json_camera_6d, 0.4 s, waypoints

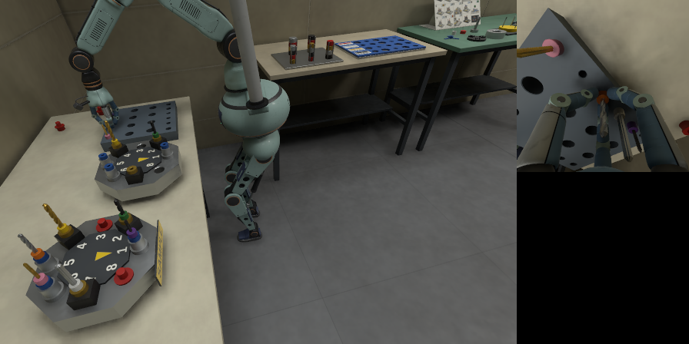R -600 -198 1107, 5 77 63, -57 -50 65, 17, tips 0 -16 147, 14 8 147, -15 9 147. Base. Camera 1437, -5 -77 -63
{"arm": {"position": [-0.600, -0.198, 1.107], "rotation": [-0.818, 0.397, -0.416, -0.573, -0.495, 0.653], "gripper": 0.017, "thumb": [0.000, -0.016, 0.147], "index": [0.014, 0.008, 0.147], "middle": [-0.015, 0.009, 0.147]}, "base": [0.000, 0.000, 0.000]}

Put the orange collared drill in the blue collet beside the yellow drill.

{"arm": {"position": [-0.600, -0.231, 1.074], "rotation": [-0.818, 0.397, -0.416, -0.573, -0.495, 0.653], "gripper": 0.000, "thumb": [0.000, 0.000, 0.139], "index": [-0.003, -0.002, 0.136], "middle": [0.005, -0.003, 0.135]}, "base": [-0.001, 0.000, 0.000]}
